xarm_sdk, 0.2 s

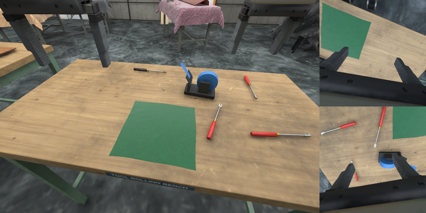R 483 -218 1085, 6 -1 -100, 2 100 0, 90. L 363 177 1102, 0 0 -100, 0 100 0, 110. Base. Camera 123 3 1208, 73 3 -68, 5 -100 0
right.set_servo_cartesian([482.7, -217.9, 1085.3, -179.7, 3.7, 178.8])
right.set_gripper_position(695)
left.set_servo_cartesian([362.6, 176.5, 1101.9, 180.0, 0.0, -179.9])
left.set_gripper_position(850)
base.move(0.0, 0.0, 0.0)

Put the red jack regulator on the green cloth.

right.set_servo_cartesian([508.3, -249.7, 1064.8, -179.6, 8.2, 177.7])
right.set_gripper_position(617)
left.set_servo_cartesian([362.8, 176.5, 1102.3, 180.0, 0.1, -179.9])
base.move(-0.1, 0.1, 0.0)
